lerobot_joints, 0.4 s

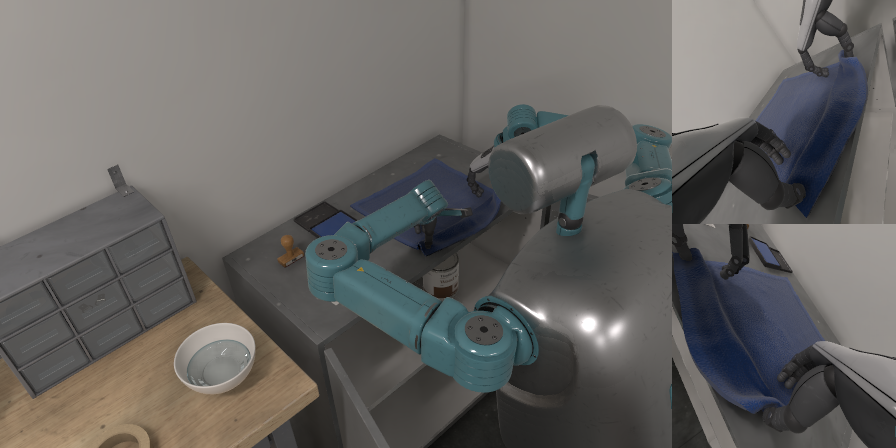R joints 83 64 -56 112 71 -81 24, 553 -305 827, -15 -11 -98, 93 32 -18, 40, tips 15 19 124, 21 74 125, 4 74 125. L joints 111 15 -95 104 56 -65 66, 551 -65 827, 3 -5 -100, -84 53 -5, 40, tips 15 -19 124, 21 -74 125, 4 -75 125. Torso joints 127. Camera -230 709 1735, 66 -44 -61, -63 -77 -12
{"right_j1.pos": 83.4, "right_j2.pos": 64.1, "right_j3.pos": -56.3, "right_j4.pos": 112.4, "right_j5.pos": 70.7, "right_j6.pos": -81.0, "right_j7.pos": 23.6, "right_grip.pos": 42, "right_thumb_x.pos": 15.2, "right_thumb_y.pos": 19.1, "right_thumb_z.pos": 124.3, "right_index_x.pos": 20.9, "right_index_y.pos": 74.0, "right_index_z.pos": 125.3, "right_middle_x.pos": 4.0, "right_middle_y.pos": 74.5, "right_middle_z.pos": 125.3, "left_j1.pos": 111.1, "left_j2.pos": 14.7, "left_j3.pos": -94.5, "left_j4.pos": 103.7, "left_j5.pos": 56.3, "left_j6.pos": -64.7, "left_j7.pos": 66.5, "left_grip.pos": 42, "left_thumb_x.pos": 15.3, "left_thumb_y.pos": -18.8, "left_thumb_z.pos": 124.0, "left_index_x.pos": 21.1, "left_index_y.pos": -74.1, "left_index_z.pos": 125.0, "left_middle_x.pos": 4.3, "left_middle_y.pos": -74.5, "left_middle_z.pos": 125.0, "t1.pos": 127.5}

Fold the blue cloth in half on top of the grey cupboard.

{"right_j1.pos": 86.3, "right_j2.pos": 62.6, "right_j3.pos": -55.1, "right_j4.pos": 110.9, "right_j5.pos": 71.9, "right_j6.pos": -84.3, "right_j7.pos": 24.1, "right_grip.pos": 42, "right_thumb_x.pos": 15.0, "right_thumb_y.pos": 18.9, "right_thumb_z.pos": 124.2, "right_index_x.pos": 20.9, "right_index_y.pos": 74.8, "right_index_z.pos": 125.2, "right_middle_x.pos": 4.0, "right_middle_y.pos": 75.1, "right_middle_z.pos": 125.3, "left_j1.pos": 113.4, "left_j2.pos": 13.9, "left_j3.pos": -92.5, "left_j4.pos": 101.7, "left_j5.pos": 59.9, "left_j6.pos": -67.1, "left_j7.pos": 65.2, "left_grip.pos": 42, "left_thumb_x.pos": 15.2, "left_thumb_y.pos": -19.0, "left_thumb_z.pos": 123.9, "left_index_x.pos": 21.1, "left_index_y.pos": -74.1, "left_index_z.pos": 125.0, "left_middle_x.pos": 4.3, "left_middle_y.pos": -74.6, "left_middle_z.pos": 125.0, "t1.pos": 127.5}
